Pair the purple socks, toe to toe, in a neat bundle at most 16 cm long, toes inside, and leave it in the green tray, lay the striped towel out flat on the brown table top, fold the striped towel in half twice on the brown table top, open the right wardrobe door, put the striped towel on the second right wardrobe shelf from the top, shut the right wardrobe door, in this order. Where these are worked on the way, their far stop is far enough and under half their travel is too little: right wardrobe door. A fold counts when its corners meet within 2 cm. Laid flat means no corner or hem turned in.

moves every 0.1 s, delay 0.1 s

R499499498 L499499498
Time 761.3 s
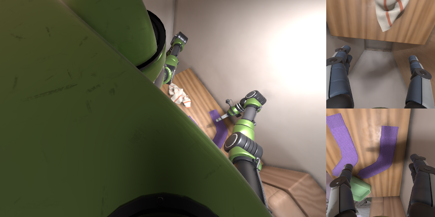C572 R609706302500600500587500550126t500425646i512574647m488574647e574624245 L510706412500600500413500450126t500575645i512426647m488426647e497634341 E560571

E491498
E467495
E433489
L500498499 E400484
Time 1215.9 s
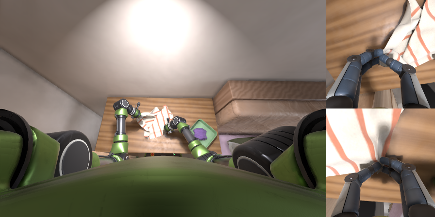C566 R507755306500600500598500522000t500493642i512506644m488506644e552655240 L444722330497598521590511459000t500505642i512497643m488493645e440655240 E500566

R500479502 L490488503511513507500
R500478503502500500500 L489486505511514509500m500515493
R500476503504501500500 L487485506510516511500
R502472505507502501500 L486483507508517513500
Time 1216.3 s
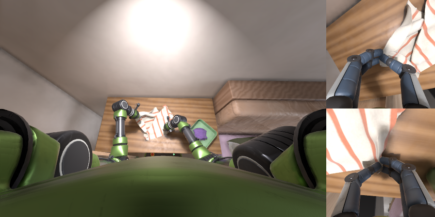C566 R507749307500600501598500522000t500493642i512506644m488506644e553655238 L440719331494594533582523448000t500505642i512497643m488493645e441655237 E500566

R504468507509502501500 L484482506507518514500
R507464510511502501500 L483480507507518515500
R508460514512502500500 L481478508507519515500
R510458518512502500500 L480476508506519516500
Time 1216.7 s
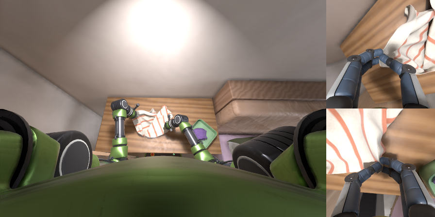C566 R508740309499600509598499520000t500493642i512506644m488506644e555654232 L435713334488590543567539437000t500505642i512497643m488493645e441654235 E500566

R511456521511502500500 L479474509506519516500
R512455523511503500500 L479473510506518516500
R513455523511503500500 L479473511507518516500
R513454525512503500500 L480473511507518516500
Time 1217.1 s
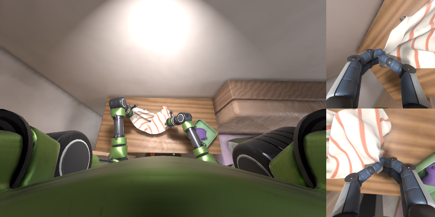C566 R511726316499598521598497518000t500493642i512506644m488506644e556653227 L429705337484584552545553428000t500505642i512497643m488493645e441654236 E500566

R512453525512502500500 L481472510507519516500
R512453524511502500500 L482471510506519516500
R512454523511502500500 L482471510506519516500
R511456522511502501500 L484471510505518516500t500485492
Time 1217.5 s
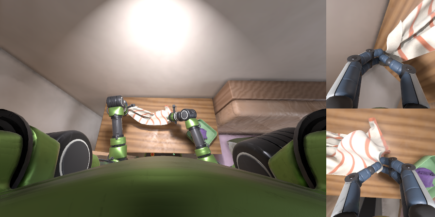C566 R515712324500594533599495514000t500493642i512506644m488506644e556653225 L423697341482577561520564426000t500505642i512498643m488493645e441654235 E500566

R509458521511503501500 L485472511504517516500
R508460520511503501500 L487473511503516517500
R508462520510503501500 L488473512502515517500i500509496
R508462520510503502500 L488473511501515517500
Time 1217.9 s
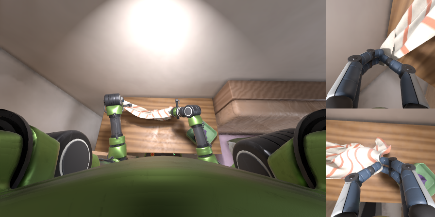C566 R518699331500590544599495511000t500493642i512506644m488506644e555653225 L418688345482571568495569428000t500504642i512499643m488493645e441654236 E500566

R508461521510503502500 L488472510500515517500
R508461521510503502500 L488472510500515517500t500485492i500509495
R507462520510503501500 L488472511500515517500
R508463519510502501500 L489472510500515517500
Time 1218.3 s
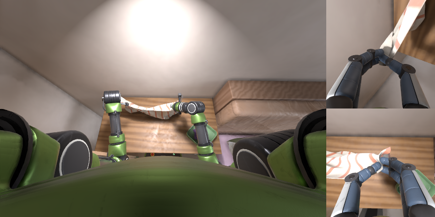C566 R521687338499585553600496508000t500493642i512506644m488506644e554653226 L414680349481567572471566431000t500504642i512499643m488493645e441655239 E500566

R508464519510502501500 L489472510500515517500m500516493
R509464520510503502500 L491472510501515517500
R508465521510503502500 L492472510501514518500
R508465522510503502500 L492472510501514518500
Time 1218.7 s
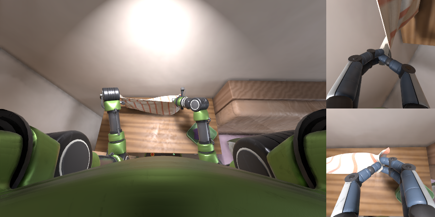C566 R523675345500579561600497505000t500493642i512506644m488506644e553654229 L411671352482563575448559438000t500504642i512499643m488493645e440655241 E500566

R507467521510503502500 L492471509501514517500t500484491
R506468520509503502500 L492473508500514516500
R506471518509502501500 L493475507500513515500i500510495
R505475515507502501500m500488494 L494479506500511513500
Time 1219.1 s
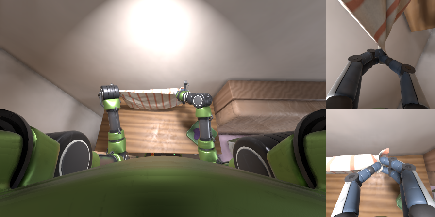C566 R525665352500572569600499501000t500493642i512506644m488505644e552654233 L408663356482560578430548448000t500504642i512499643m488493645e440655243 E500566

R505480511506502501500 L495483504501508510500
R504487507 L496489502
R503493503502501500500
Lt500485492
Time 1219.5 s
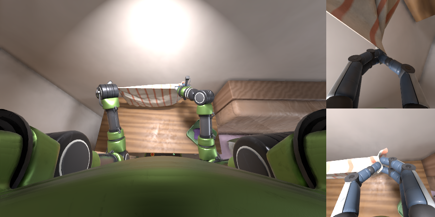C566 R526658356500567574600500500000t500493643i512506644m488505644e551654236 L407657358484558580419539455000t500503641i512498644m488493645e440655244 E500566

L498498499500500501500
Ri500486494 Lm500517492
hold
Li500512494
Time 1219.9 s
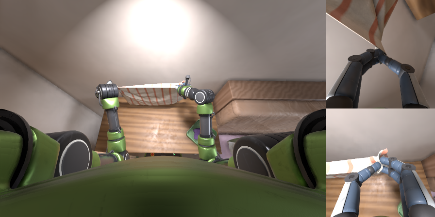C566 R526657357500567574600500499000t500493643i512506644m488505644e551655236 L407656358484558580419538456000t500503642i512498644m488493646e440655244 E500566

hold
Rm500488494
hold
hold
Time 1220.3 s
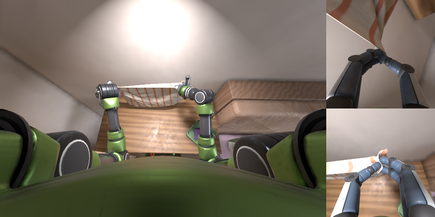C566 R526657357500567574600500499000t500493643i512506645m488505644e551655236 L407656358484558580419538456000t500503642i512498644m488493646e440655244 E500566

hold
hold
hold
hold
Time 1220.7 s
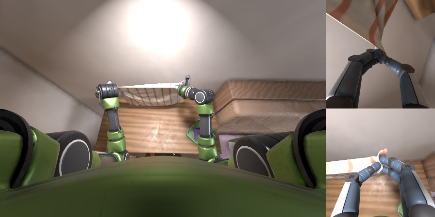C566 R526657357500567574600500499000t500492643i512506645m488505644e551655236 L407656358484558580419538456000t500503642i512498644m488493646e440655244 E500566

hold
hold
hold
hold
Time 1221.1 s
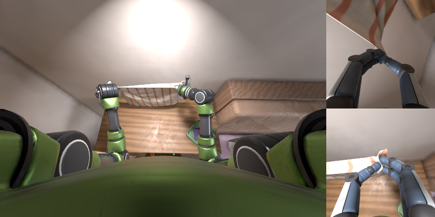C566 R526657357500567574600500499000t500492643i512506645m488505644e551655236 L407656358484558580419538456000t500503642i512498644m488493646e440655244 E500566

hold
hold
hold
hold
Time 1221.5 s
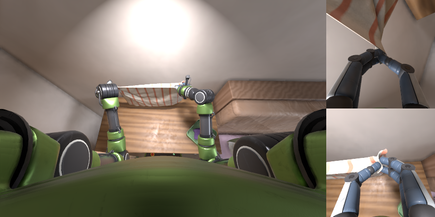C566 R526657357500567574600500499000t500492643i512506645m488505644e551655236 L407656358484558580419538456000t500503642i512498644m488493646e440655244 E500566

hold
hold
hold
hold
